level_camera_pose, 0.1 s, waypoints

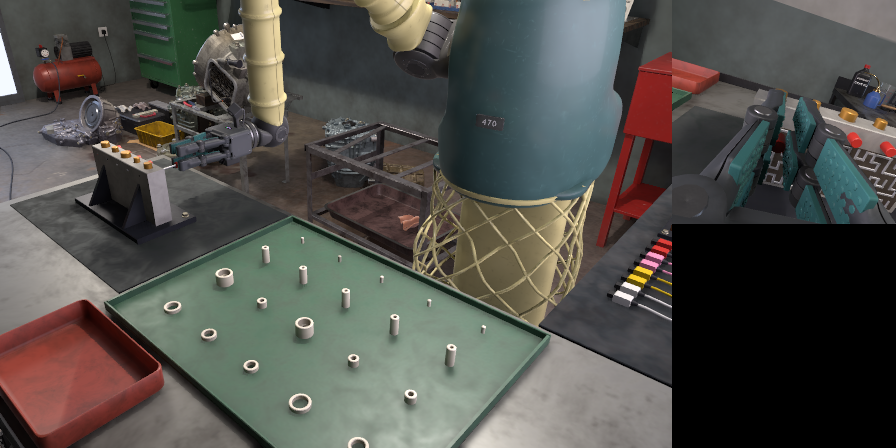R -305 399 1024, -68 0 -73, -73 0 68, 11. Camera 522, 0 48 88, 100 0 0
R424600506432500427427500568011

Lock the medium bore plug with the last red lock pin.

R423599505433501426426500567007
